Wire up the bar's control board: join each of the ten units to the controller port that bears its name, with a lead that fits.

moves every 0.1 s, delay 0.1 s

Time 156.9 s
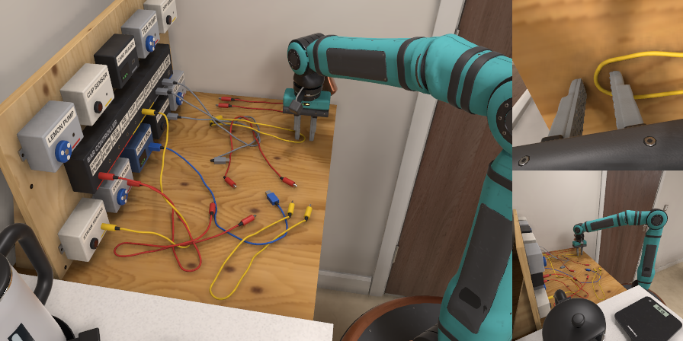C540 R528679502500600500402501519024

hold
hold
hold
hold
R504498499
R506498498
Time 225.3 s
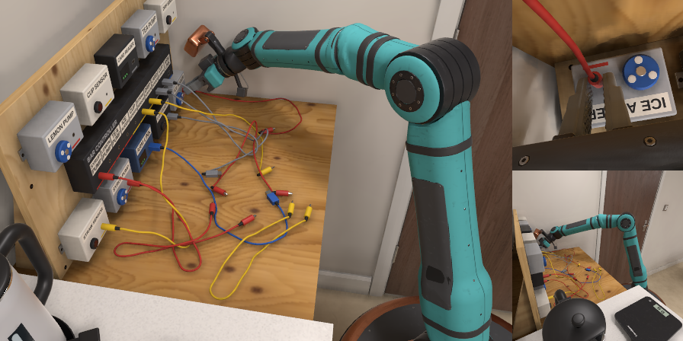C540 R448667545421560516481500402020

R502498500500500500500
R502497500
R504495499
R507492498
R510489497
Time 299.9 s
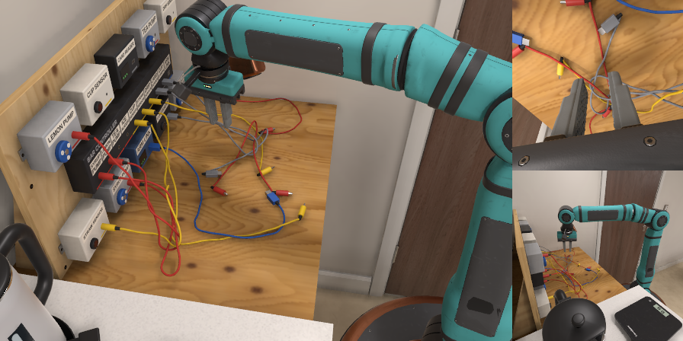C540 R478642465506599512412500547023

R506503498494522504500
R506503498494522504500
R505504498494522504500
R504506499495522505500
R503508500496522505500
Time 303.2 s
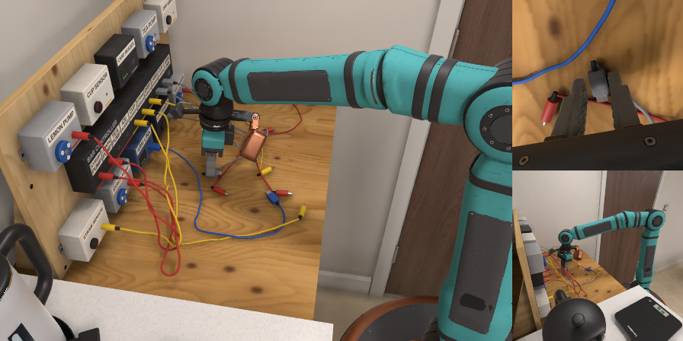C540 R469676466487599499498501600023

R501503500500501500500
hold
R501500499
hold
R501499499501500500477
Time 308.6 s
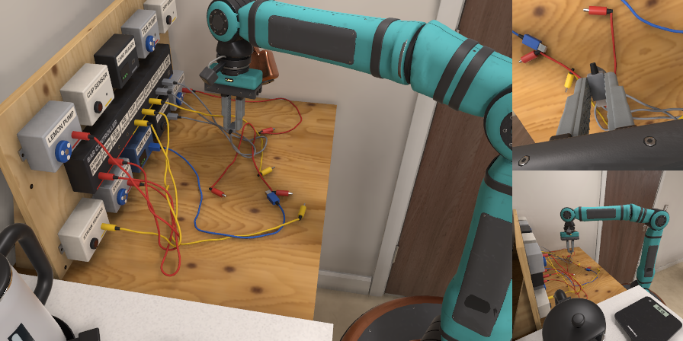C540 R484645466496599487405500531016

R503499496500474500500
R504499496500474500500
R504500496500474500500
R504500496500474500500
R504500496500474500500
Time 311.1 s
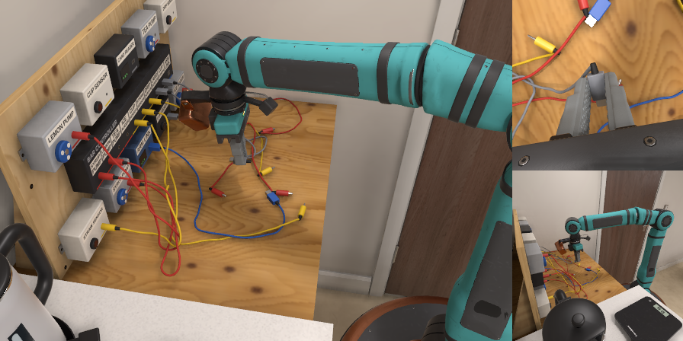C540 R489657452514599498487500401016

R503508489500474500500
R503508489500474501500
R503509489500474501500
R503510489500474500500
R503511488500474500500
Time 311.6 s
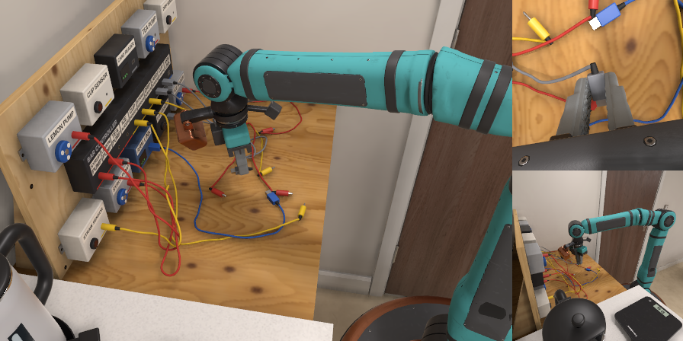C540 R489660448513599503522500402016

R502514487500474500500
R502517486500474500500
R501519486500474501500
R501520486500475500500
R501520487500477501500
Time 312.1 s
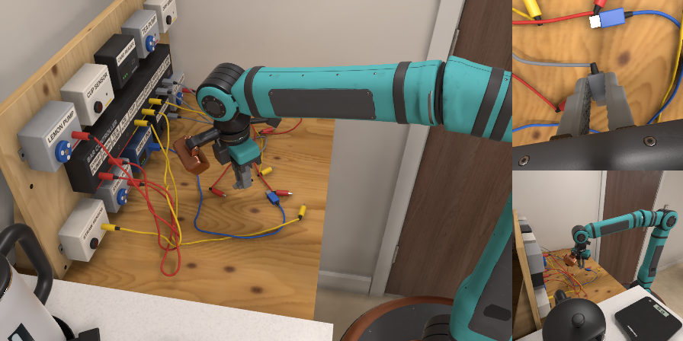C540 R490666444512599507554500416016

R501522488500480500500
R502522490500484500500
R502521494
R502517496
R501511498500498501500
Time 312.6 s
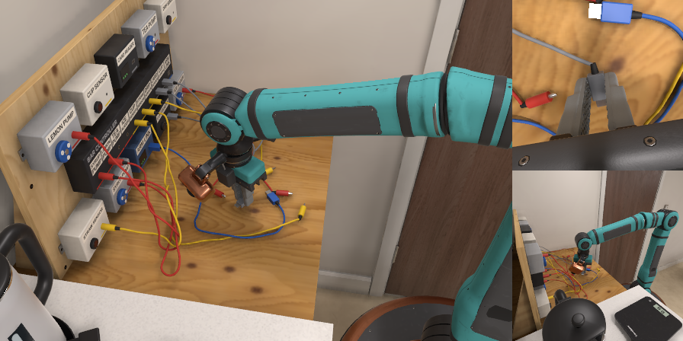C540 R490675440509599510574500433016

hold
hold
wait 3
R501499500
R501500500
R501500500500500500515
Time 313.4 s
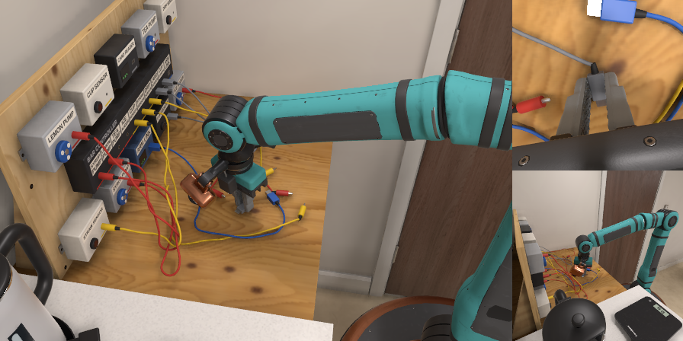C540 R490678439508599510575500434016

R501500500500500500507
hold
hold
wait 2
R501498499498500502500
R501498499496500504500
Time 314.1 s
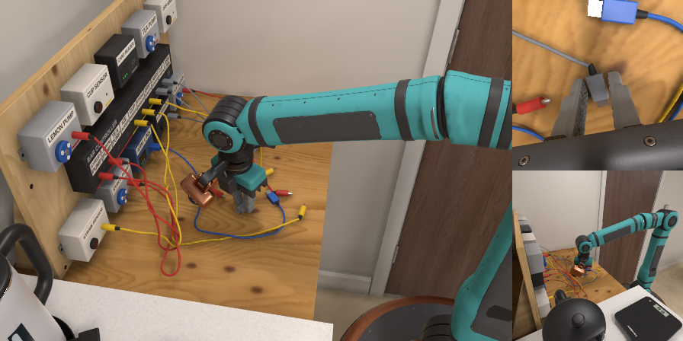C540 R490678439509599510575500434023

R501497499492500507500
R501496499489500509500
R500495499486500512500
R500495499483500514500
R500495499482500516500
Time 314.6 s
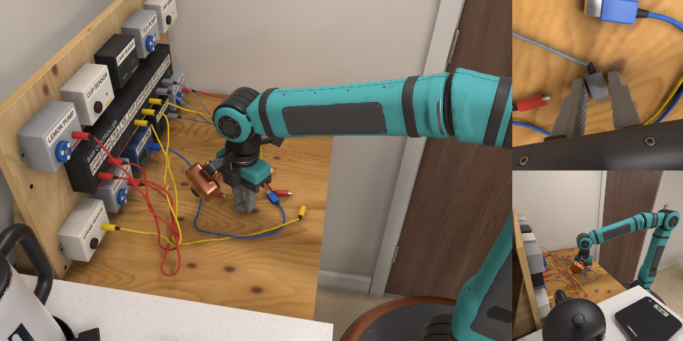C540 R490677439498600498575500434023

R501495499481500517500
R501494499481500517500
R500494500480500517500
R500495500480500517500
R500496500481500517500
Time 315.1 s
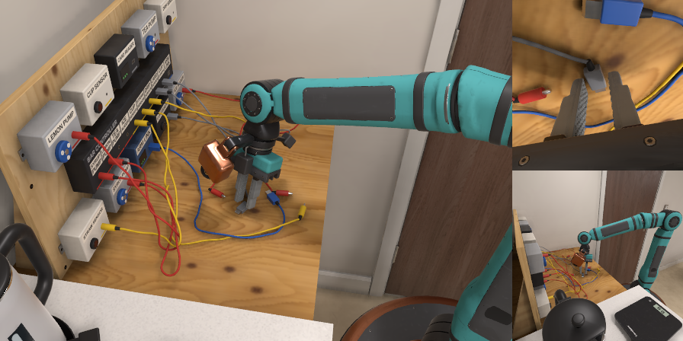C540 R489676439477594473575499434023

R501496500482500517500
R501496500483500516500
R501496500485500514500
R501497500487500512500
R501497499489500509500
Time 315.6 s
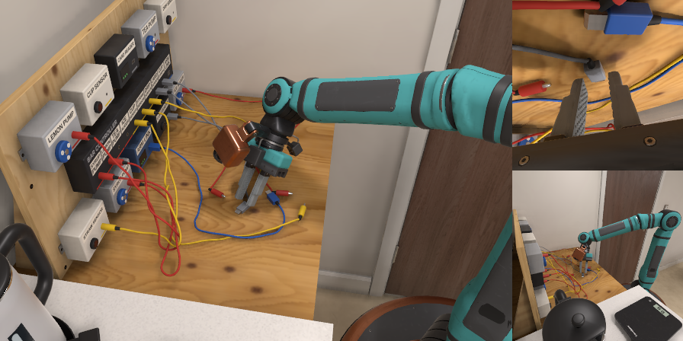C540 R489675439459578453575500434023

R501497499492500507500
hold
hold
hold
hold
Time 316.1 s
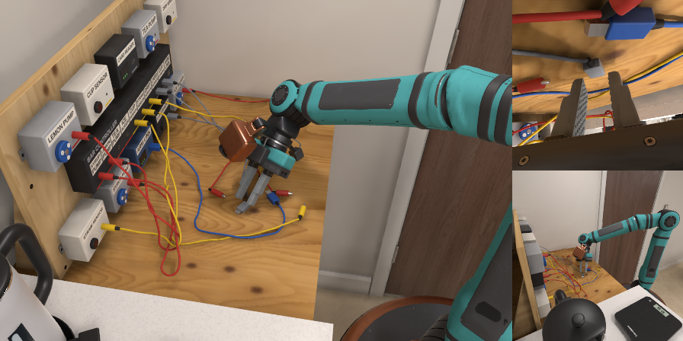C540 R489674439453571447575500434023

R500499499500498500500
R500500498500497500500
R499503498500496500500
R500505497
R500506498500498500500
R501506498
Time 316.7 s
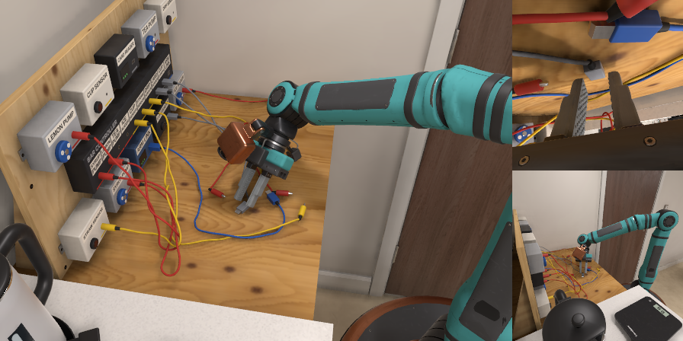C540 R489675438455571445578500437023

R501506499
R501505499
hold
hold
hold
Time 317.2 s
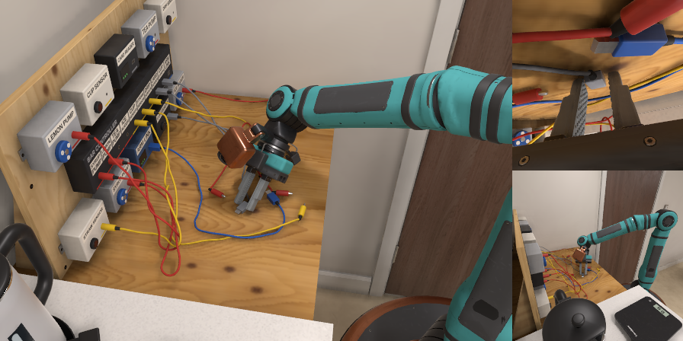C540 R489678438456571445578500437023

R501499499500500500477
hold
hold
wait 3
R501494499
R501489499
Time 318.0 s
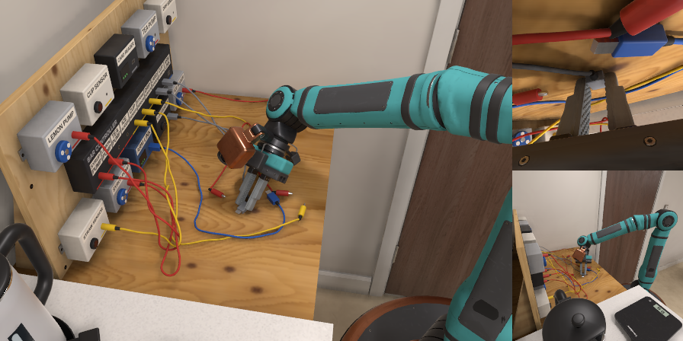C540 R489678438456571445578500437016

R501481499
R501475500
R500468502500501500500
R498463504500503500500
R496461509500506500500
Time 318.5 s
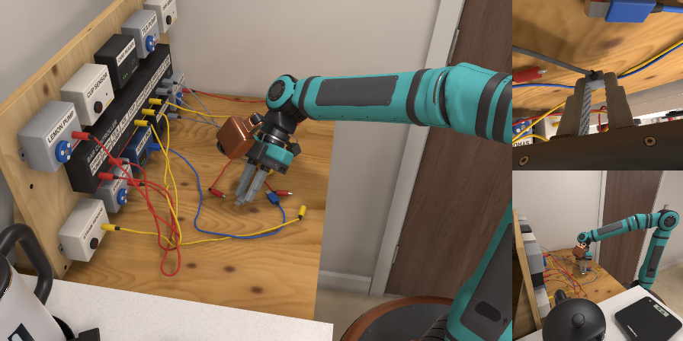C540 R488670438456571445578500437016

R493461513500511500500
R490463519500515500500
R488465522500519500500
R487468524500520500500
R486469525501521500500
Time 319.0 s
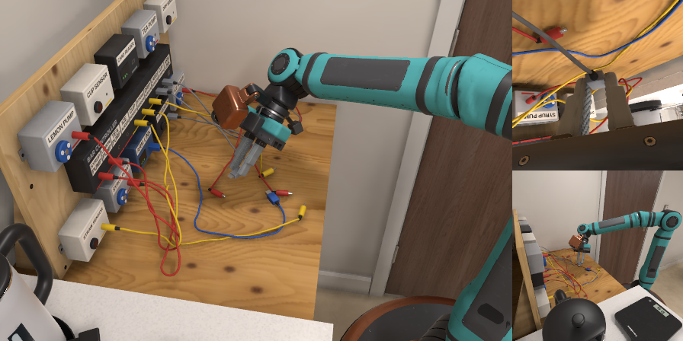C540 R485656445448571453566499425016

R486470526501522500500
R486469527501522500500
R487469527501522500500
R487469527501522500500
R485469527501522500500
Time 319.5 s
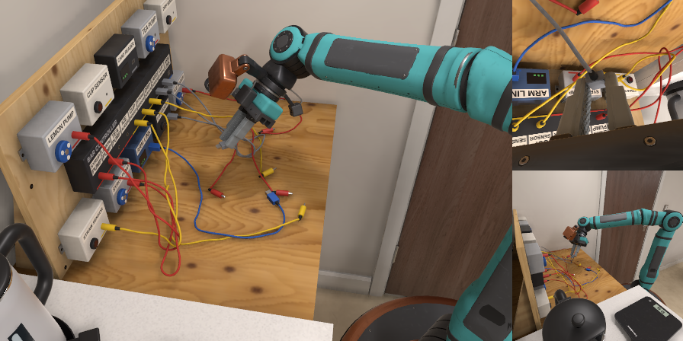C540 R479645455437572469543499410016

R483469526501522500500
R480468525501521500500
R479469523501520500500
R477469522500519501500
R477470521500519501500
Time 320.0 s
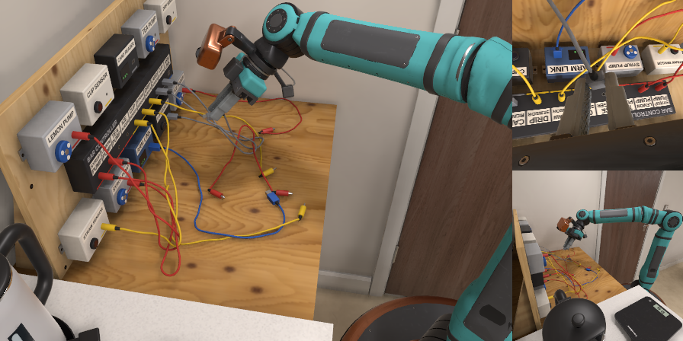C540 R472634465432572488516499401016

R477471519500518501500
R478473517501516500500
R480476515501514500500
R483479513501512500500
R488483510500510500500
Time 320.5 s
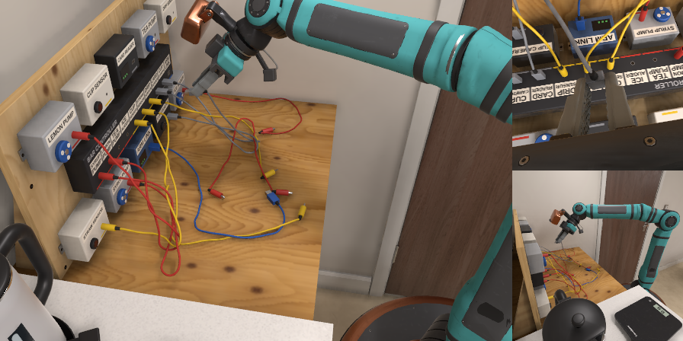C540 R464624472431572503494499400016

R492487508500508501500
R495492504
hold
R500497500
hold
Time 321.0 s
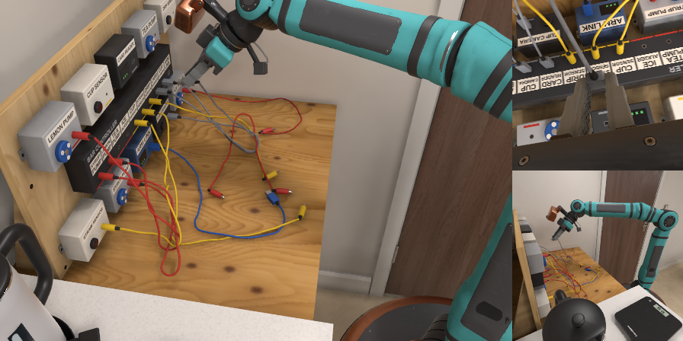C540 R460621475431572509486499401016

hold
hold
hold
hold
R498496500
R494494501500501500500
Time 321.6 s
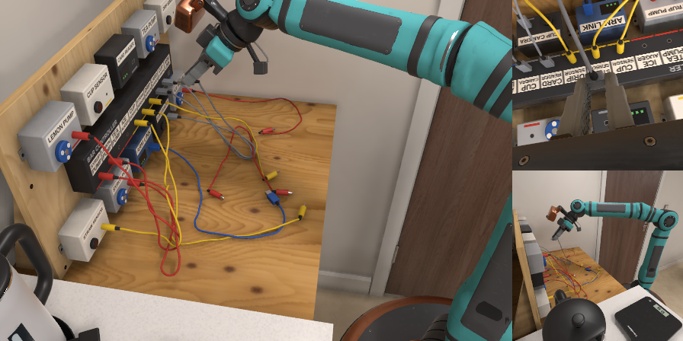C540 R460620475431572509486499401016

R489490502
R484487502500502500500
R479484503500503500500
R475482504501503500500
R473482505500503500500
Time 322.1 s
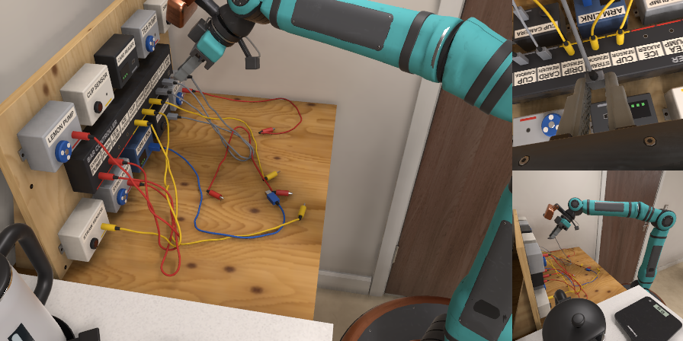C540 R456617476432572510484499401016

R472484505
R475488505500502501500
R478492504
R482495503
R487497501
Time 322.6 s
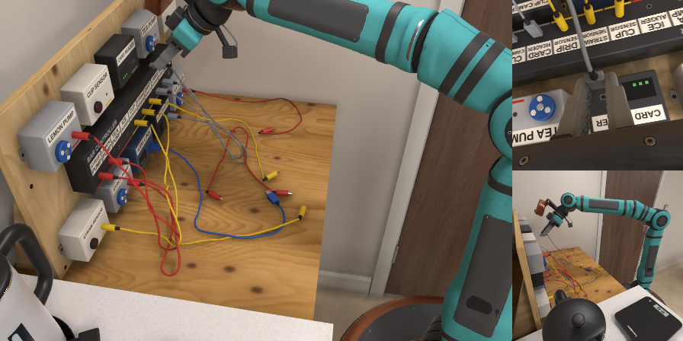C540 R445612478432572513481499402016

R492498501
hold
hold
hold
hold
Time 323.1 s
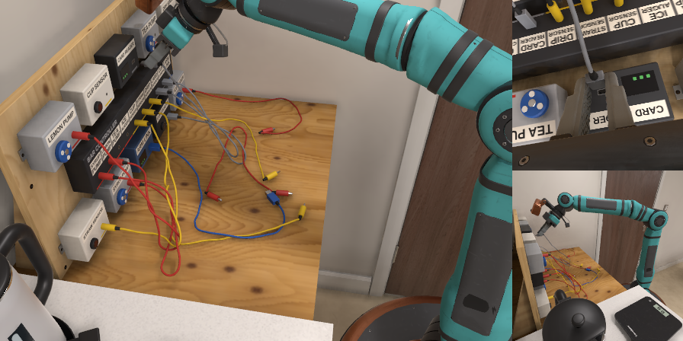C540 R442612479432572513481499402016

hold
hold
R500498499
R499498499
R497498500
R496498500
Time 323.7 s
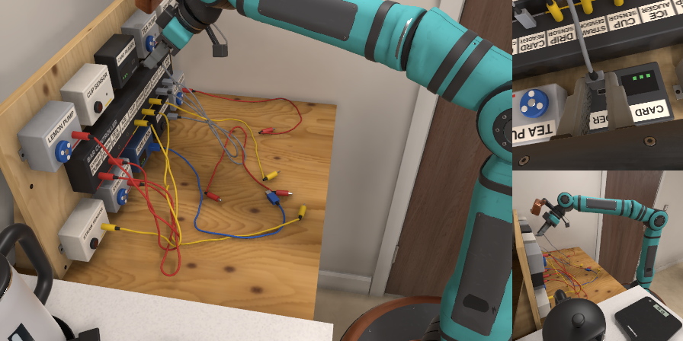C540 R441612479432572513481499402016

R495498500
R495498500
R495497500
R495497500
R496497500
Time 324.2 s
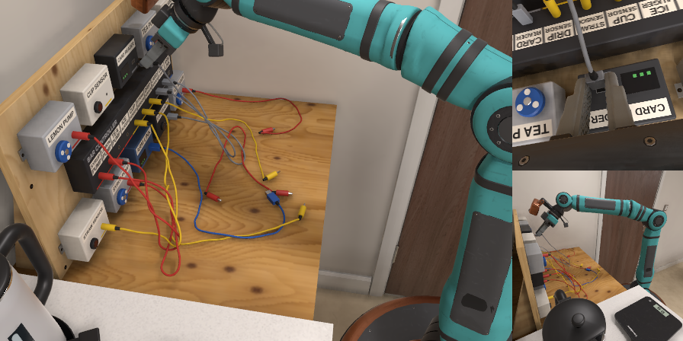C540 R439612479432572513481499402016

R497498499
hold
hold
hold
hold
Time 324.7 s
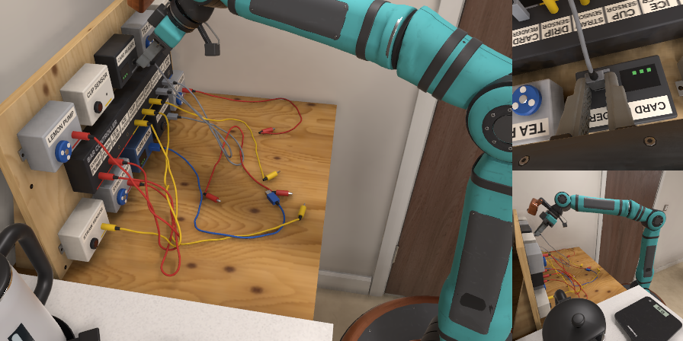C540 R438612479432572513481499402016

hold
hold
R501498500
R500498500
R499498500
hold
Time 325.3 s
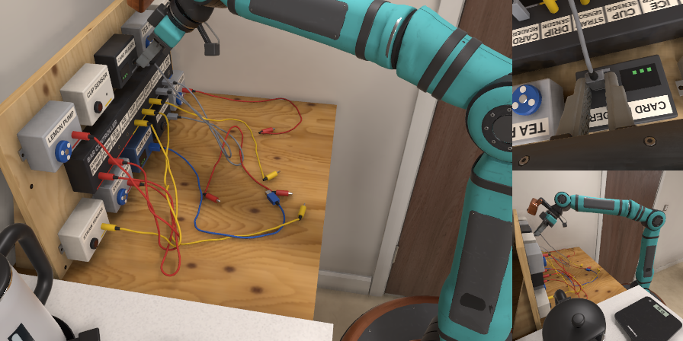C540 R438612480432572513481499402016

R498499499
R497499500
R497499500
R497498500
R497498500501500501500
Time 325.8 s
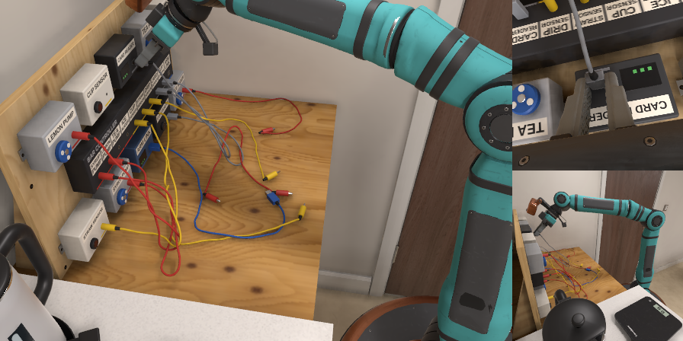C540 R437612480432572513481499402016

R497498500
hold
hold
hold
hold
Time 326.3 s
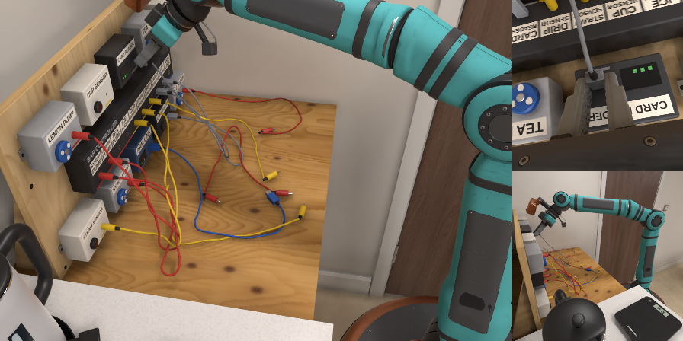C540 R436612480432572513481500402016

hold
R497499500
R496499500
R495498500
R494498500
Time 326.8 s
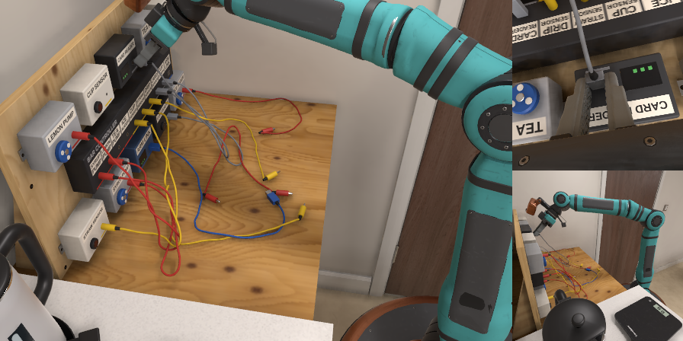C540 R436612480432572513481500402016

R494498500
R495498500
R495498500
R494498500
hold
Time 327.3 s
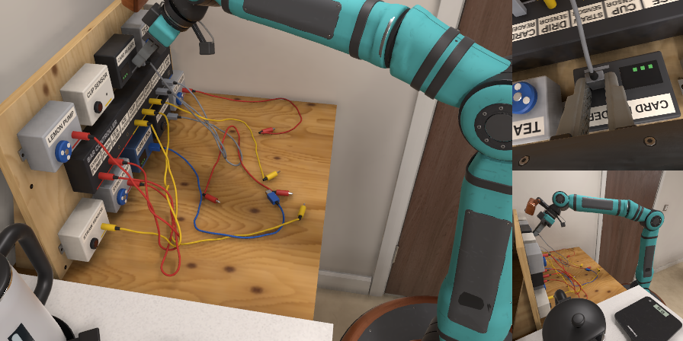C540 R435612480433573513481500402016

hold
hold
R496499500
R498499500
R499499500
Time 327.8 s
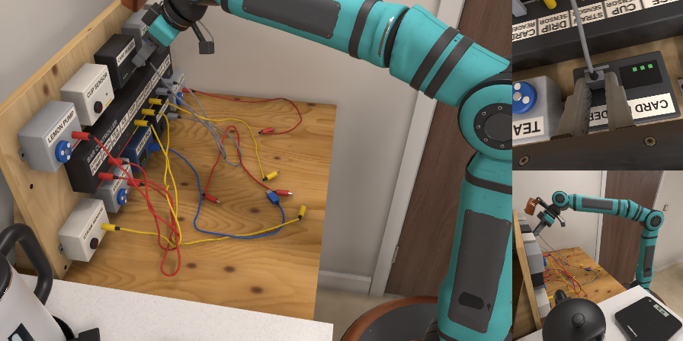C540 R435611480433573513481500402016

R500499500
R501499499
R502499499
hold
hold
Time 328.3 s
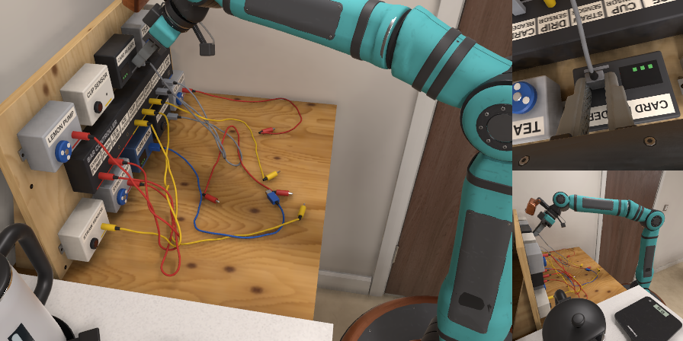C540 R435612480432572513481500402016

R502499499500500500515
R502499499500500500508
hold
hold
hold
R502498499
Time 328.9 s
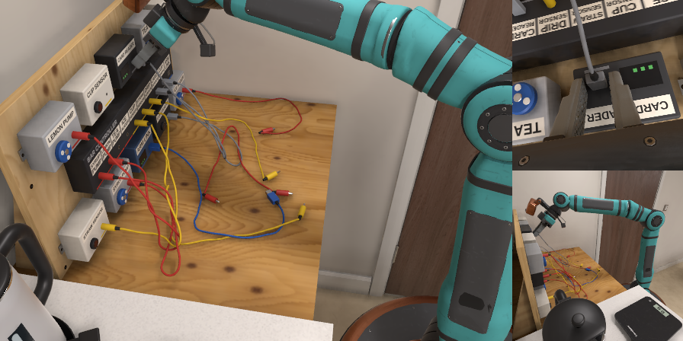C540 R436612480431572513481500402024

R502497499
R503496499
R505495498
R508492498
R511490497
R514488497
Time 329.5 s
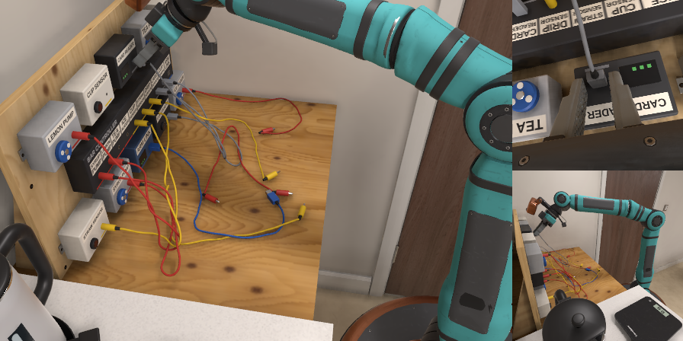C540 R437611480432572513481500402024

R515487496
R514487497
R512489497
R510490498
R508492498
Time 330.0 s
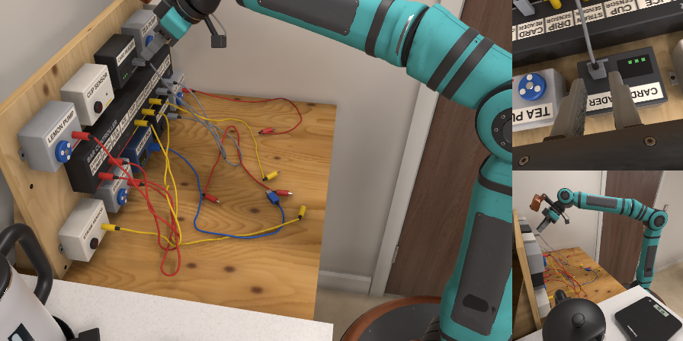C540 R441607479432572513481500402024

hold
R504496499
hold
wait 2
R505499499500502499500
R509501498500505499500
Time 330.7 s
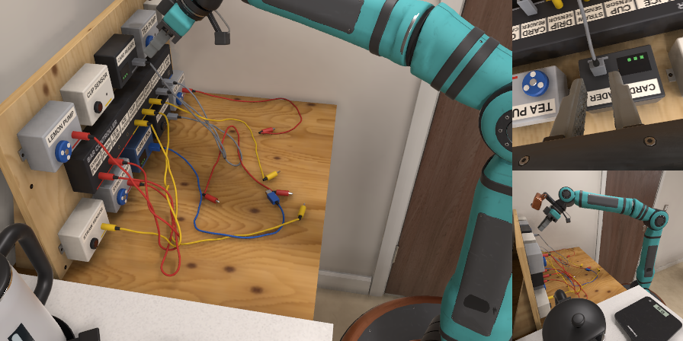C540 R443605479432572513481500402024

R515503497499509499500
R521505496499512498500
R527507496499516498500
R533508496500519497500
R536509495499522497500
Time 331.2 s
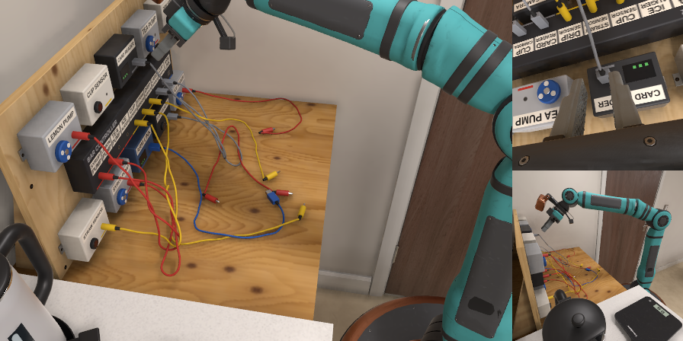C540 R448607478435573520470499405024

R537510494499523497500
R538510494499523497500
R538511494499523497500
R539510494499523497500
R538511493498523497500
